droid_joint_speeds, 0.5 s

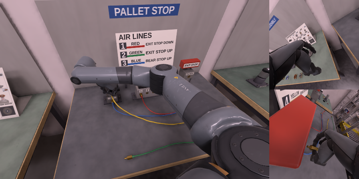R joints 76 32 -73 72 75 -115 173, 629 -152 137, 10 5 -99, -49 -87 -10, 3, tips 17 31 106, 25 57 109, 6 45 64, -14 43 56. L joints 44 141 -48 144 98 -32 38, 439 373 288, 0 0 -100, -100 -1 0, 38, tips 17 -9 123, 27 -84 125, 6 -44 75, -13 -40 67. Torso joints 707. Base. Head -28 42. Camera 124 -39 619, 66 -35 -67, -47 -88 0

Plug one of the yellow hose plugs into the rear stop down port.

[-0.05, -0.01, 0.09, -0.02, -0.05, 0.01, -0.01, 1.00, 0.000, 0.000, 0.000, 0.000, 0.000, 0.000, 0.000, 0.000, 0.000, 0.000, 0.000, 0.000, -0.01, 0.00, -0.01, 0.01, -0.03, 0.02, 0.02, 0.60, 0.000, 0.000, 0.000, 0.000, 0.000, 0.000, 0.000, 0.000, 0.000, 0.000, 0.000, 0.000, 0.005, 0.000, 0.000, 0.000, 0.00, 0.00]
